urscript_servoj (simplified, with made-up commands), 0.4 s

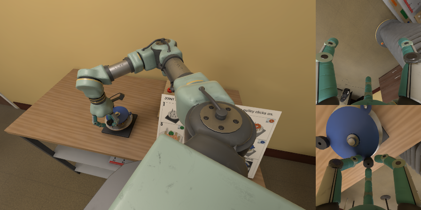R joints 82 51 -94 112 -129 99 84, 451 -255 101, 0 0 -100, -61 79 0, 34, tips 0 -25 146, 22 12 146, -21 13 146. L joints 112 60 -74 122 -120 148 -80, 346 292 384, 0 0 -100, 0 -100 0, 142, tips 0 82 147, 71 -41 147, -71 -41 147. Torso joints 439. Base. Head -58 48. Camera 67 -67 623, 35 -57 -74, -85 -53 0
right: servoj([1.4390, 0.8955, -1.6399, 1.9616, -2.2510, 1.7336, 1.4644])
right: rq_move(194)
right: set_thumb([0.000, -0.025, 0.146])
right: set_index([0.022, 0.012, 0.146])
right: set_middle([-0.021, 0.013, 0.146])
left: servoj([1.9566, 1.0467, -1.2861, 2.1269, -2.0965, 2.5823, -1.4032])
left: rq_move(0)
left: set_thumb([0.000, 0.082, 0.147])
left: set_index([0.071, -0.041, 0.147])
left: set_middle([-0.071, -0.041, 0.147])
set_torso([0.439])
set_base([0.000, 0.000, 0.0000])
set_head([-1.0151, 0.8373])

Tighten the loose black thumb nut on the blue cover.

right: servoj([1.4343, 0.8954, -1.6347, 1.9583, -2.2528, 1.7380, 1.4910])
right: rq_move(218)
right: set_thumb([0.000, -0.018, 0.146])
right: set_index([0.015, 0.009, 0.146])
right: set_middle([-0.015, 0.008, 0.147])
set_base([0.000, 0.000, 0.0001])
set_head([-1.0135, 0.8370])
